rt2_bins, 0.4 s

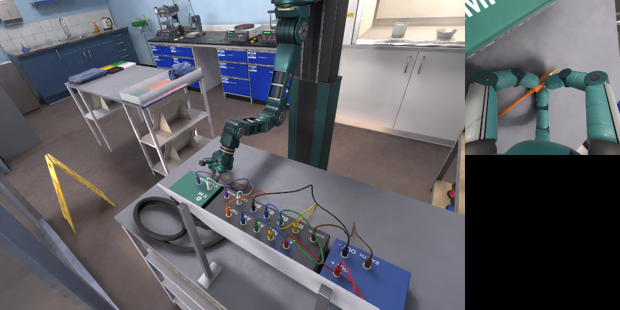R 544 -37 826, 11 -50 -86, -75 -60 26, 11, tips 0 -15 136, 11 6 134, -12 7 136. Base. Camera 939 643 1503, -47 -64 -60, -74 66 -12

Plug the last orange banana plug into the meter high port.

0 128 128 136 128 128 128 243 128 128 128 127 127 128 128 128 128 128 128 128
